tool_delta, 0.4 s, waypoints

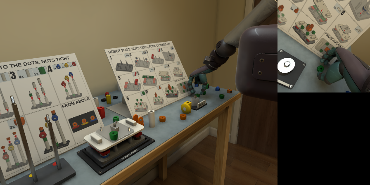R 268 296 863, 0 100 0, -68 0 73, 30, tips 15 24 124, 24 69 125, 6 69 125, -10 40 65, -21 38 58. Base. Camera 329, -2 31 95, 100 6 0

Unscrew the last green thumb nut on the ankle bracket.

R545493430500500479501t500500500i500500500m500500500r500501500l500500501 B500500500
